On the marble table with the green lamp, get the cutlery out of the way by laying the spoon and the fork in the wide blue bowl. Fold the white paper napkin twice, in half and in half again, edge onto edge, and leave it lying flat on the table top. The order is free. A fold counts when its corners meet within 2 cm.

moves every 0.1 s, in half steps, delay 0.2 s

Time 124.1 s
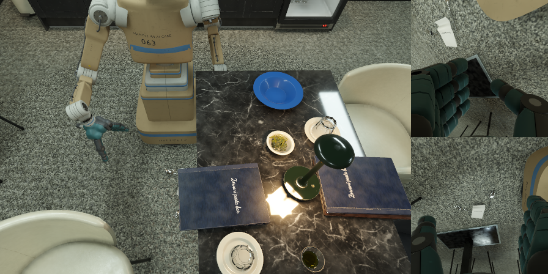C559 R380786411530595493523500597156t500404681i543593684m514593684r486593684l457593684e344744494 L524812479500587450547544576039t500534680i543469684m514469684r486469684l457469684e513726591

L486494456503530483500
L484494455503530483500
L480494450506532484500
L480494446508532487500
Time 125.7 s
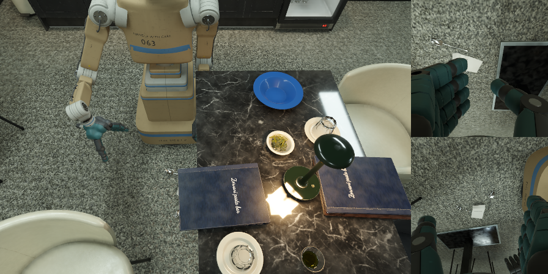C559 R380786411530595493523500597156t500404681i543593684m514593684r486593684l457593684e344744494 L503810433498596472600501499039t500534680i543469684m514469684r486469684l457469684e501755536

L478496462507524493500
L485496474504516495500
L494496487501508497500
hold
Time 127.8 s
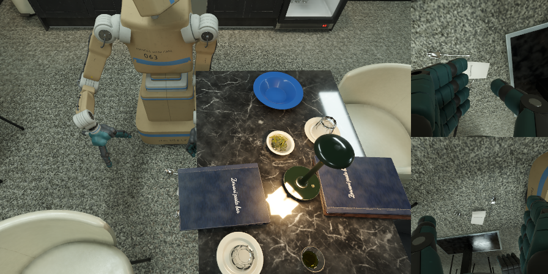C559 R380803411529595493523501597156t500404681i543593684m514593684r486593684l457593684e340761494 L497827422501598479597495477039t500534680i543469684m514469684r486469684l457469684e497774519

L514508468503504501500
L522514444507506500500
L529518426509506499500
L534520416509508499500
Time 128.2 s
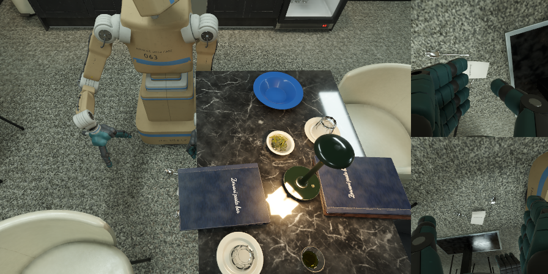C559 R380804412529595493523500597156t500404681i543593684m514593684r486593684l457593684e340761494 L499828419500598480597495476039t500534680i543469684m514469684r486469684l457469684e501775514

L532520420510508500500
L524514437506506501500
L518506459503504501500
L507502483
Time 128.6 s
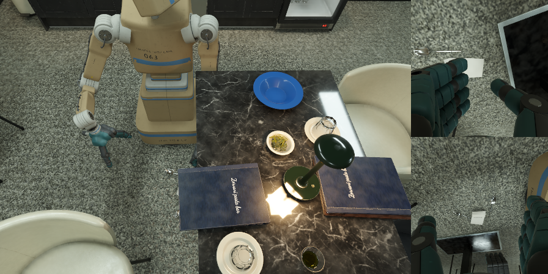C559 R380804411529595493523500597156t500404681i543593684m514593684r486593684l457593684e340761494 L505834402500599488595496470039t500534680i543469684m514469684r486469684l457469684e512772492

L502498496
hold
hold
hold
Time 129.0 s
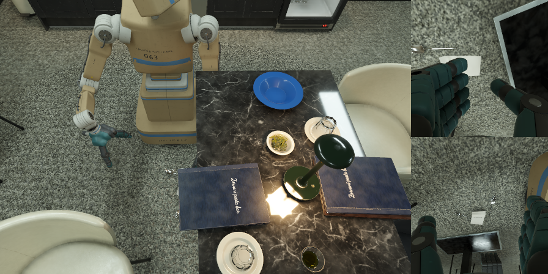C559 R380804412529595493523500597156t500404681i543593684m514593684r486593684l457593684e340761494 L507835396500599490595497468039t500534680i543469684m514469684r486469684l457469684e515770486

R501508502e501512494 L499510503500500500500e499510496
R502526503502500499500e498528494 L501528504e501528494
R501544504e497540495 L501546504e501542494
R501550502e499544496 L501550502500500500500e501546494
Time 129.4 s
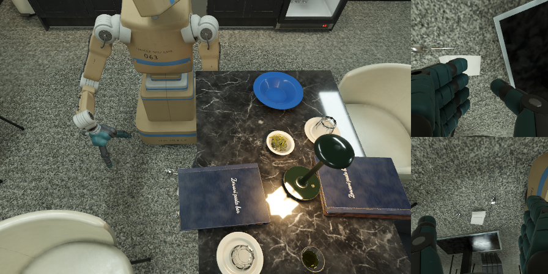C559 R380805412529595493523500597156t500404681i543593684m514593684r486593684l457593684e340762494 L507836396500599489595497468039t500534680i543469684m514469684r486469684l457469684e515770486

R500546500e499544496 L499548503e503546493
R500538500e495540493 L501540502e503544493
R500532500e492538491 L500532500e503544493
R500530500e489536491 L501528497e504544492
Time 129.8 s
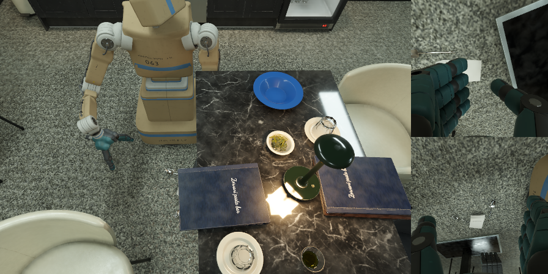C559 R380816412530595494523499597156t500404681i543593684m514593684r486593684l457593684e339770494 L507847397500600490595497468039t500534680i543469684m514469684r486469684l457469684e515780486

R502518499e484532487 L501518497e506542491
R501502497497500499500 L501502497
L501494497
L501494497497500499500
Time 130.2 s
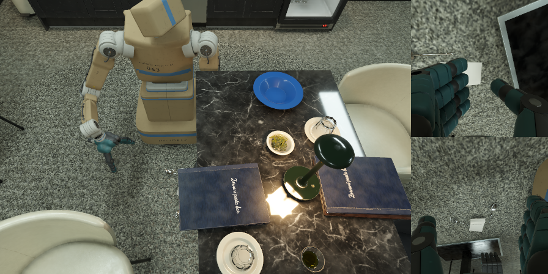C559 R380823412530595493523499597156t500404681i543593684m514593684r486593684l457593684e335778493 L507854396500600490595497468039t500534680i543469684m514469684r486469684l457469684e516790486

hold
hold
R499500503 L501502502
R501512504501500502500e505516494 L501514504501500502500e501512494
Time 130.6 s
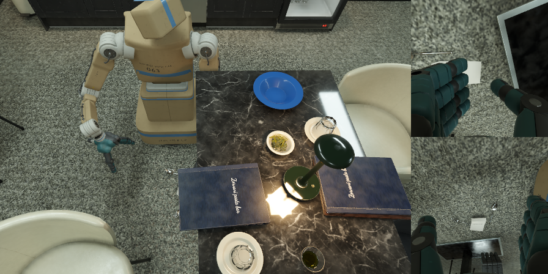C559 R380822411530595492523500597156t500404681i543593684m514593684r486593684l457593684e334778493 L507853396500599489595496468039t500534680i543469684m514469684r486469684l457469684e516791486

R501530504e502532492 L500532507503500501500e504532495
R502544503e497542492 L500546507e502546496
R501546502500500500500e493542493 L501548502e502548496
R500542500e492540491 L502542499e504546495
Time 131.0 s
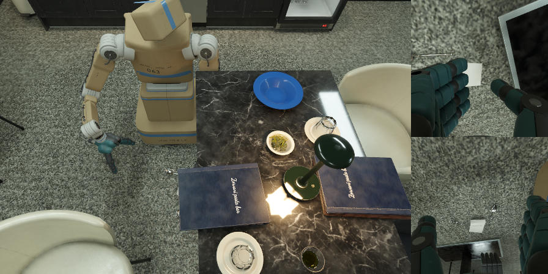C559 R380826412529595493523500597156t500404681i543593684m514593684r486593684l457593684e334781493 L507858397500600490595497468039t500534680i543469684m514469684r486469684l457469684e517794486

R500532500e488534489 L499530496e504544492
R501514497e486522487 L498514494498500501500e504534492
R501498497497500499500 L499500496
hold
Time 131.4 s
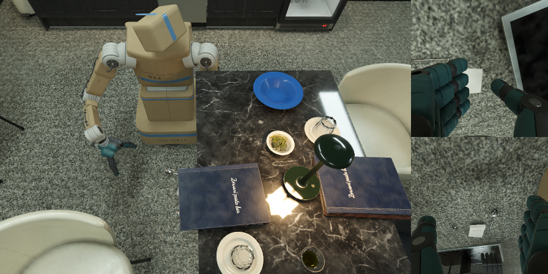C559 R380836412530595493523499597156t500404681i543593684m514593684r486593684l457593684e331789492 L507867397500600490595497468039t500534680i543469684m514469684r486469684l457469684e517805486

hold
L501502502500500500500
L501500502
L494500502t500499500i500501500m500501500r500501500l500501500
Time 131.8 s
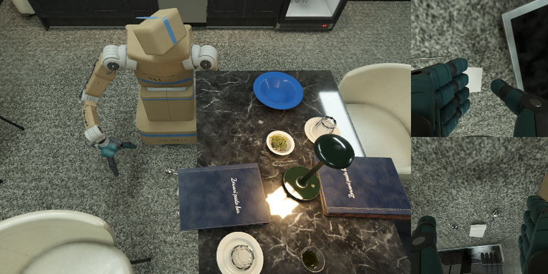C559 R380836412530595492523501597156t500404681i543593684m514593684r486593684l457593684e329789492 L507867396500599490595497468039t500534680i543469684m514469684r486469684l457469684e518806485

L484506501t500495498i500502499m500502499r500502499l500502499
L467514498t500499500i500501500m500501500r500501500l500501500
L447524498501502502500t500495499i500502500m500502500r500502500l500502500
L432532496t500492498i500504499m500504499r500504499l500504499
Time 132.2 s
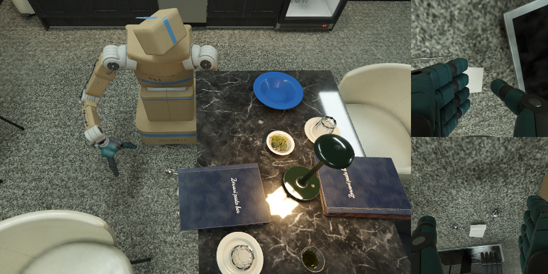C559 R380836412530595492523501597156t500404681i543593684m514593684r486593684l457593684e330789492 L505868396500599490595497468038t500533680i543470684m514470684r486470684l457470684e516807485

L422536496501502502500t500500501i500501500m500501500r500501500l500501500
L416538498503502501500
L416538498501502502500t500503501
L418536498501502502500
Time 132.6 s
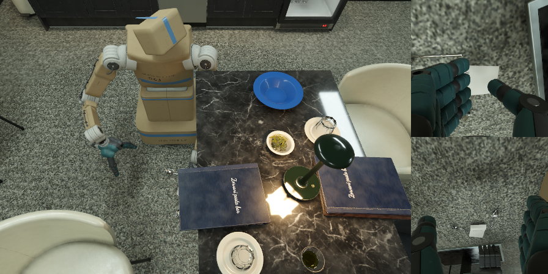C559 R380837412530595492523501597156t500404681i543593684m514593684r486593684l457593684e330789492 L491876395499600491594498467030t500529679i543472683m514472683r486472683l457472683e504807483

L424534496501502502500
L437526497
L457518498499502503500
L474510501
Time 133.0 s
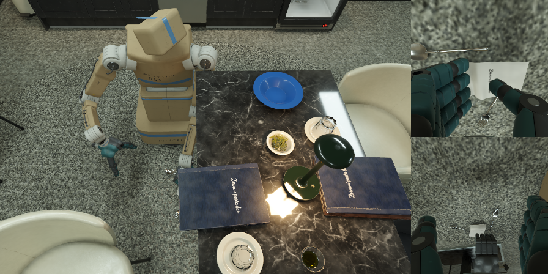C559 R380836412530595492523501597156t500404681i543593684m514593684r486593684l457593684e330789492 L473884394498600493594499466033t500531680i543472683m514472683r486472683l457472683e491805479

hold
hold
L500496500
L500496500500500500500
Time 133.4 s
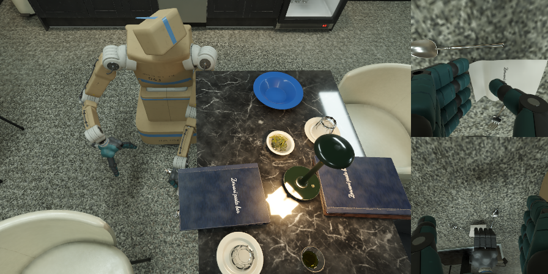C559 R380836412530595492523501597156t500404681i543593684m514593684r486593684l457593684e330789492 L467888394498600493594500465033t500531680i543472683m514472683r486472683l457472683e488804478

hold
L499500498500498500500
L493506493499494503500t500497499i500501500m500501500r500501500l500501500
L484512487501488504500t500499500
L477518482499482506500t500498500
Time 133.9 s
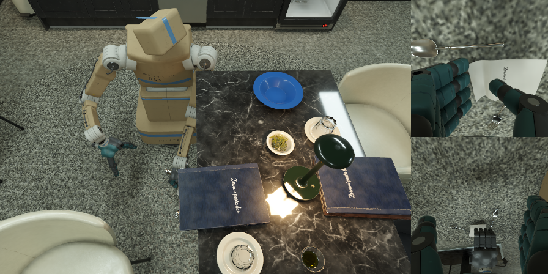C559 R380836412530595492523501597156t500404681i543593684m514593684r486593684l457593684e330789492 L467888394498600493594500466033t500531680i543472683m514472683r486472683l457472683e488804478

L476522480499482506500t500495499i500502500m500502500r500502500l500502500
L484522487499486506500t500499500i500501500m500501500r500501500l500501500
L493520493t500498500
L499522498499498503500t500495499i500502500m500502500r500502500l500502500
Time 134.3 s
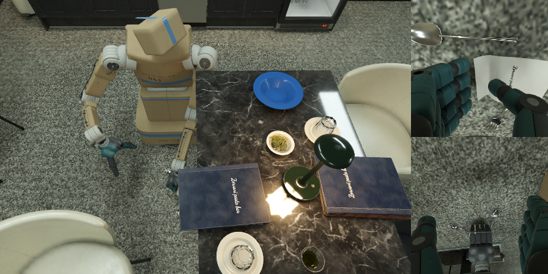C559 R380837412530595492523501597156t500404681i543593684m514593684r486593684l457593684e330789492 L462893390495600493597503477030t500529680i543473683m514473683r486473683l457473683e487802472

L500524500t500500501i500500501m500500501r500500501l500500501
L501522502t500497500i500502500m500502500r500502500l500502500
L501514502t500502501i500501500m500501500r500501500l500501500
L503506501
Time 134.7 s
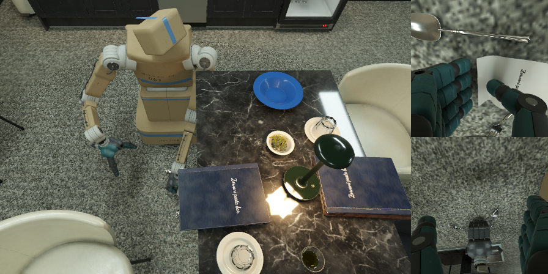C559 R380836412530595492523501597156t500404681i543593684m514593684r486593684l457593684e330789492 L461898389494600493598505480026t500527680i543474683m514474683r486474683l457474683e488800467

L506502501t500501500
L508502502t500497499i500502499m500502499r500502499l500502499
L508502502t500493498i500504499m500504499r500504499l500504499
L510502500t500491498i500505499m500505499r500505499l500505499
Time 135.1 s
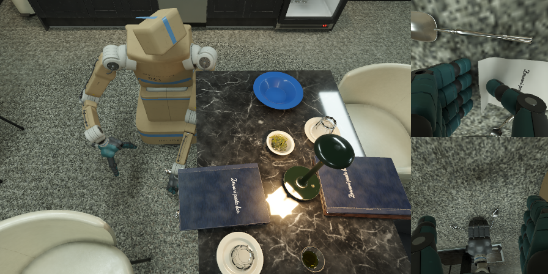C559 R380837412530595492523501597156t500404681i543593684m514593684r486593684l457593684e330789492 L461900389494600493598505480025t500526680i543475684m514475684r486475684l457475684e488800466

L510502500t500495498i500503499m500503499r500503499l500503499
L513502501t500495498i500504499m500504499r500504499l500504499
L513502501t500498500i500503500m500503500r500503500l500503500
L513500501t500497500i500503500m500503500r500503500l500503500
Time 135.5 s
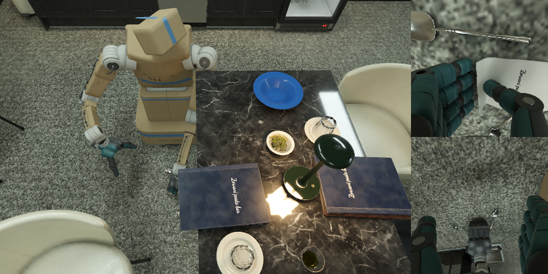C559 R380837412530595492523500597156t500404681i543593684m514593684r486593684l457593684e330789492 L462900389493600493598506480016t500520678i543477683m514477683r486477683l457477683e489799466

L513500501t500499501
Lt500498499i500503499m500503499r500503499l500503499
Lt500497499i500504499m500504499r500504499l500504499
Lt500496499
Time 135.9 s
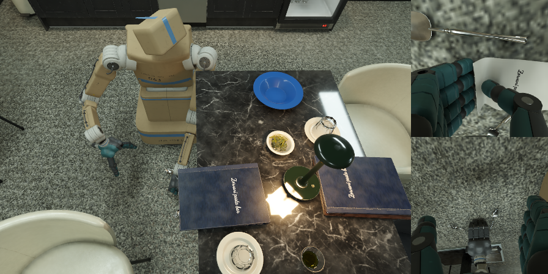C559 R380837412530595492523500597156t500404681i543593684m514593684r486593684l457593684e330789492 L464900388492600493598506480012t500517677i543479683m514479683r486479683l457479683e490800465

hold
hold
L505500504i500503500m500502500r500502500l500502500
Lt500499500m500503500r500503500l500503500
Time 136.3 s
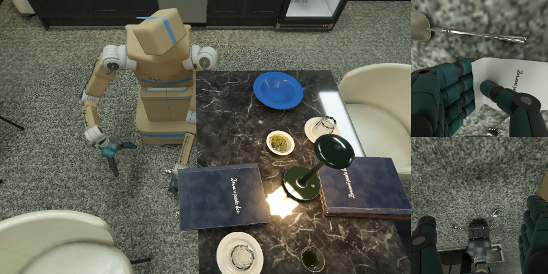C559 R380837412530595492523501597156t500404681i543593684m514593684r486593684l457593684e330789492 L464900388493600493598506480007t500514677i543482682m514482682r486482682l457482682e490800465

Lt500499500
Lt500498500
R500496500 Li500503499m500503499r500503499l500503499
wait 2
Lt500499500i500502500m500502500r500502500l500502500
hold
Lt500499500
Lt500499500i500502500m500502500r500502500l500502500
Lt500498500
L505494504i500502500m500502500r500502500l500502500
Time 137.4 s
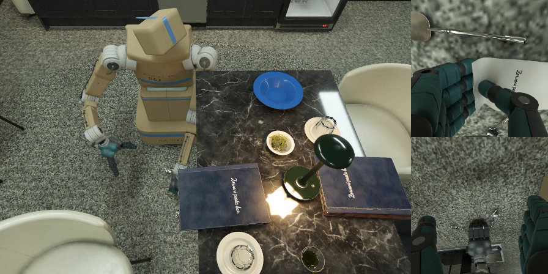C559 R380836411530595492523501597156t500404681i543593684m514593684r486593684l457593684e330789491 L464900388493600493598506480000t500511676i543485682m514485682r486485682l457485682e490800466

L507484503i500503499m500503499r500503499l500503499
L502474503t500498500
L501470502
L509464503
L517456507i500502500m500502500r500502500l500502500
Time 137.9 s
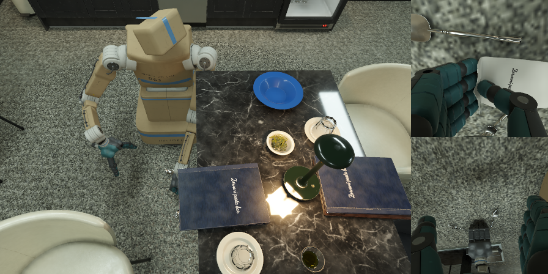C559 R380836411530595492523500597156t500404681i543593684m514593684r486593684l457593684e330789491 L465898389493600493598505480000t500510676i543487682m514487682r486487682l457487682e490801468

L523452508
L526452509
L523456508t500498500
L519464506i500502500m500502500r500502500l500502500
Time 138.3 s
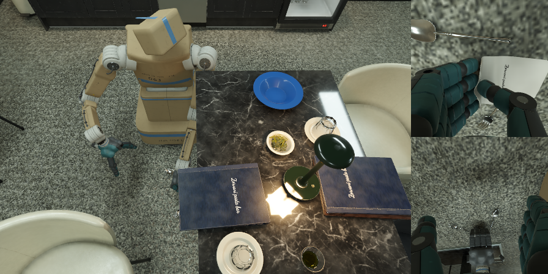C559 R380836411530595492523501597156t500404681i543593684m514593684r486593684l457593684e330789491 L468889390493599492598505480000t500510677i543488682m514488682r486488682l457488682e491803474

L511478505t500497499
hold
Lt500496499i500503499m500503499r500503499l500503499
hold
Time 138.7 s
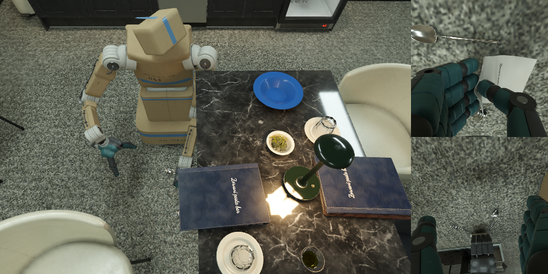C559 R380836412530595492523500597156t500404681i543593684m514593684r486593684l457593684e330789492 L472882391493599492598505480000t500510677i543488683m514488683r486488683l457488683e493804477

hold
hold
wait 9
L511486509500494500500
L524474517497490499500
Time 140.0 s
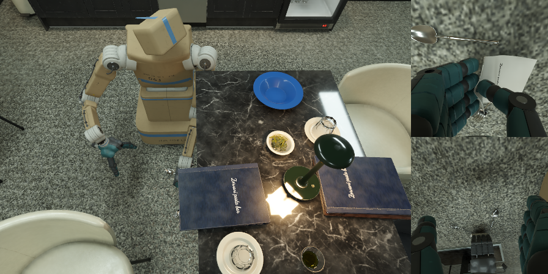C559 R380836411530595492523501597156t500404681i543593684m514593684r486593684l457593684e330789491 L472882391493600493598505480000t500510678i543488683m514488683r486488683l457488683e493804477

L537460528497484499500
L547450536499478498500
L554444540498476497500
L556444542498476497500
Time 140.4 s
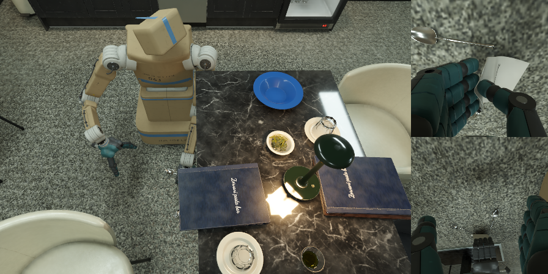C559 R380836411530595492523500597156t500404681i543593684m514593684r486593684l457593684e330789491 L476877394494599491599505487000t500509678i543488683m514488683r486488683l457488683e495806482

L557446543498474497500
L557448543498474497500
L557452548499474498500
L558458552497472499500
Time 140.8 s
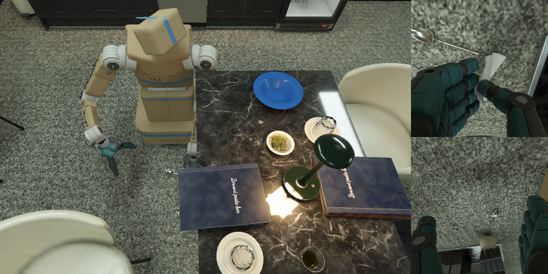C559 R380836412530595492523500597156t500404681i543593684m514593684r486593684l457593684e330789492 L488865403497599487600503505000t500509678i543488683m514488683r486488683l457488683e500808494

L558470555495470503500
L559478557492468506500
L559484561490466507500
L558490567491466508500
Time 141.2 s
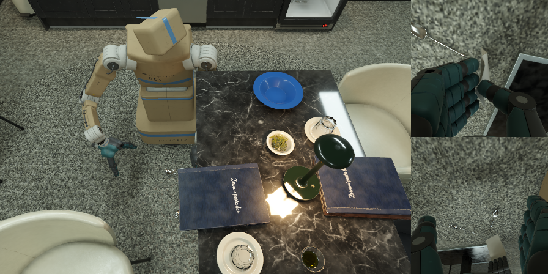C559 R380836412530595492523500597156t500404681i543593684m514593684r486593684l457593684e330789491 L500857414499599484596505526000t500509678i543488683m514488683r486488683l457488683e509809505

L557494568490466510500m500503499
L555494566488466508500
L558492567488466508500r500503499
L557492568490466510500i500503499
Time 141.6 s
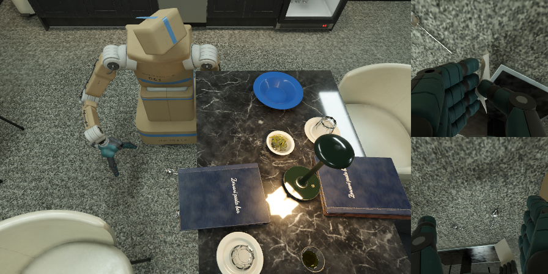C559 R380836412530595492523500597156t500404681i543593684m514593684r486593684l457593684e330789491 L513854427498597476586514549000t500509678i543488683m514488683r486488683l457488683e524805524

L552494568491468508500l500503499
L548494569490468507500
L543496572488466508500
L539496578490466510500
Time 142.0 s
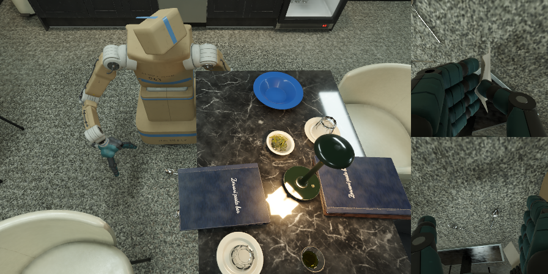C559 R380836412530595492523501597156t500404681i543593684m514593684r486593684l457593684e330789491 L525853441499595468570524568000t500509678i543489683m514489683r486489683l457489683e542791544

L534498584491468511500
L527500591490468514500
L520500596490468514500
L517502598490468514500
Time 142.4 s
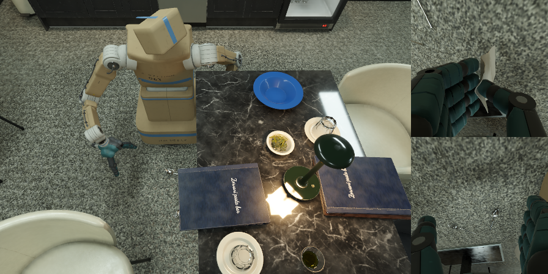C559 R380836412530595492523501597156t500404681i543593684m514593684r486593684l457593684e330789491 L534853458500592461548534581000t500509678i543489683m514489683r486489683l457489683e551772562

L512504599490468514500
L511504600492470513500
L509502594492470513500
L510502585492472513500
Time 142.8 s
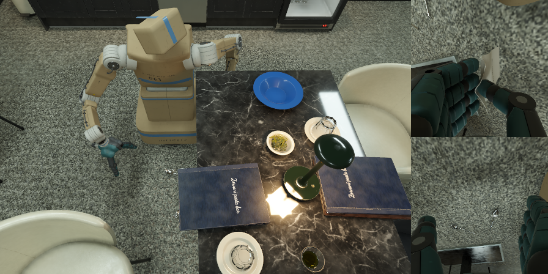C559 R380836412530595492523501597156t500404681i543593684m514593684r486593684l457593684e330789491 L538854479500589455523544587000t500509678i543489683m514489683r486489683l457489683e547751579

L508500565495480511500
L506500544497486507500
L503500522
hold
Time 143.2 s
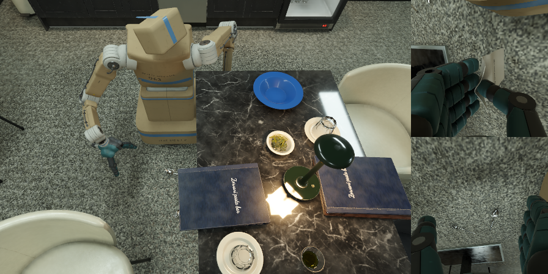C559 R380836412530595492523501597156t500404681i543593684m514593684r486593684l457593684e330790491 L540855496501587450501550587000t500509678i543489683m514489683r486489683l457489683e539738588

hold
hold
R500494500
R500490500e505496497 L499492498e500498500
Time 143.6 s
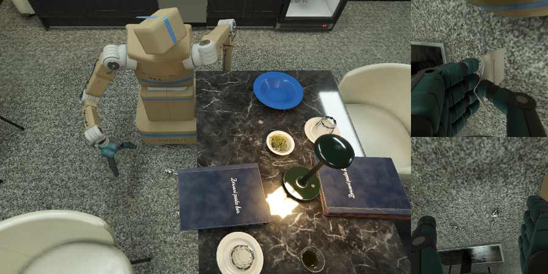C559 R380836411530595492523501597156t500404681i543593684m514593684r486593684l457593684e330790491 L540855499502587450498550587000t500509678i543489683m514489683r486489683l457489683e537737589

R500482500e509490499 L499484498498500501500e499494503
R500474500e510484500 L500478500e499488506
R500468500e513480501 L500472500e500484507
R500464500e513476501 L500466500e501480509
